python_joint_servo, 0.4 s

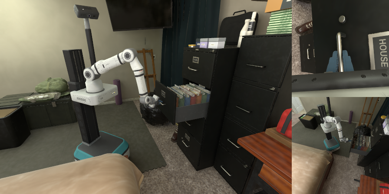R joints -11 62 107 114 60 -67, 591 283 108, 28 86 -43, 32 33 89, 11. Torso joints 505. Camera 1042 -816 655, -45 81 -38, 88 47 -3
arm.servo_j([-0.191, 1.085, 1.868, 1.983, 1.049, -1.170])
arm.gripper.move(0.011)
torso.move(0.505)

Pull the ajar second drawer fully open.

arm.servo_j([-0.045, 1.048, 2.106, 1.922, 1.133, -1.364])
arm.gripper.move(0.000)
